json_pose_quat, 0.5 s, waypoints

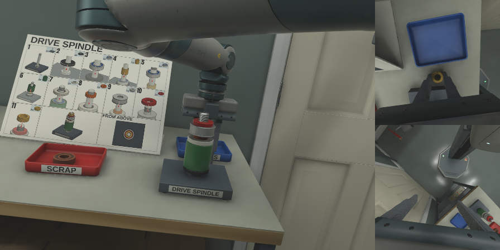R 372 -239 1244, 0 0 -100, 0 100 0, 128. L 601 89 896, 0 0 -100, -53 -84 0, 34. Base. Camera 79 562 1173, 76 -60 -26, -59 -80 13
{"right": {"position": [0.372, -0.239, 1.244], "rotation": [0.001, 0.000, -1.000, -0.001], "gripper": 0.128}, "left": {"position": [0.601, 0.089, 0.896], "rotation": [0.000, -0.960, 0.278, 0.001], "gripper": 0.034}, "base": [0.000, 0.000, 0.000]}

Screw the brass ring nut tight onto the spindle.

{"left": {"position": [0.598, 0.093, 0.987], "rotation": [0.000, -0.998, -0.060, -0.002], "gripper": 0.000}}
